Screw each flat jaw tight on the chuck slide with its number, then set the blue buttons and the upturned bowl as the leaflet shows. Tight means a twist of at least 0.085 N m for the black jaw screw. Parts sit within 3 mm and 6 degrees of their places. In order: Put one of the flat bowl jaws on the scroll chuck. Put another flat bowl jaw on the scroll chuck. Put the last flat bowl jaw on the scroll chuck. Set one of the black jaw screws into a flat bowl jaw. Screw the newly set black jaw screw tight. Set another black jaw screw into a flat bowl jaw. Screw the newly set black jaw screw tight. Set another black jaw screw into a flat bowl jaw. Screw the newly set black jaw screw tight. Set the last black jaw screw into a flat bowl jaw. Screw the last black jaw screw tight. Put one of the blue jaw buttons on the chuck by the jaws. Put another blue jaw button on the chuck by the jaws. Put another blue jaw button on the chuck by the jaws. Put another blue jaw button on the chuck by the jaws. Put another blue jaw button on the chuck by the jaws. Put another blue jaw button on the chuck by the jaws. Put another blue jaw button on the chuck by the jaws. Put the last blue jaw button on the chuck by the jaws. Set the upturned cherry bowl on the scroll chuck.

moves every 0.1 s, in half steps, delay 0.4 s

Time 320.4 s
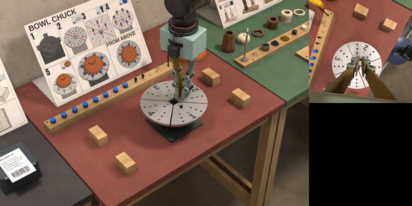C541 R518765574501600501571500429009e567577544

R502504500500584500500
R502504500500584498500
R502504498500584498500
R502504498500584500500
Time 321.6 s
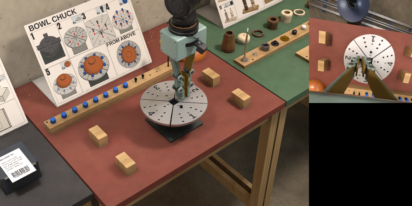C541 R519765575501600499413500450009e567577544

R502502500500584500500
R502502500502584498500
R502502500500582498500
R502502498500582500500
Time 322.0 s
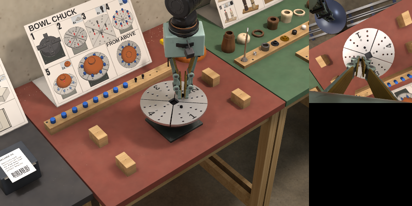C541 R519765575500600499400500509009e567577544

R502502500500584500500
R502502500500584500500
R502502500500582500500
R502502500500582500500
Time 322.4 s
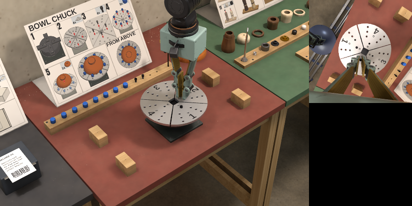C541 R519765575501600500424501565009e567577544

R500502500500582500500
R500502500498584498500
R500500500500574500500
R500500500500542500500
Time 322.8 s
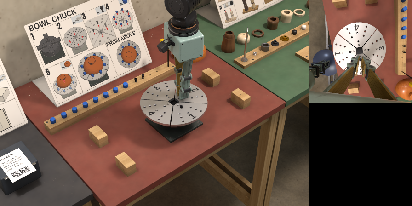C541 R519765574499600500475500597009e567577544

hold
hold
R500500500500500500514
R502500500500500500507
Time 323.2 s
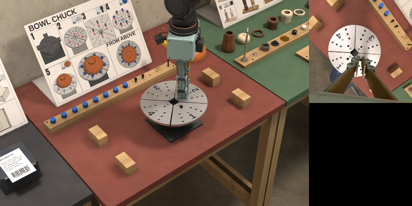C541 R519765574500600500530500595009e566577544

hold
R500500500
hold
R500500500500476500500
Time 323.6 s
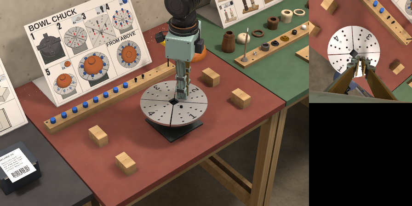C541 R519765574500600500531500595011e567577544

R500500500500442500500
R500500500500422500500
R500500500500418500500
R500500500500416500500
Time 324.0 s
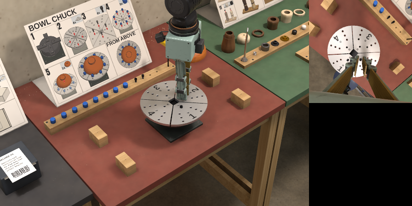C541 R520765574500600500530500596016e567577544

R500500500500416500500
R500502500500416500500
R500500500500418500500
R500500500500416500500
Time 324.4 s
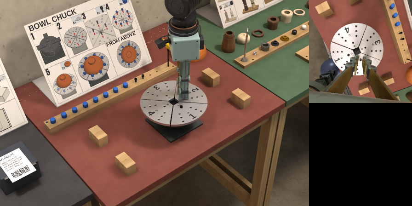C541 R520765574500600500475500597016e567577544

R500500500500416500500
R500500500500418500500
R500500500498418500500
R500500500500418500500
